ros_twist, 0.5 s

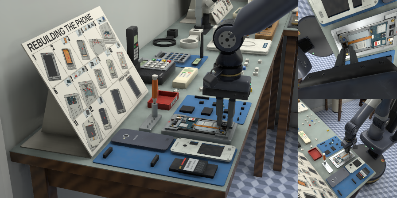R 433 15 28, 0 0 -100, 100 0 0, 15. Base. Camera 253 1055 537, 32 -86 -39, -94 -34 -2

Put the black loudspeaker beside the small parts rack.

twist: {linear: {x: -0.005, y: 0.000, z: 0.006}, angular: {x: 0.00, y: 0.00, z: 0.00}}
gripper: {position: 0.009}
cmd_vel: {linear: {x: 0.000, y: 0.000}, angular: {z: 0.000}}
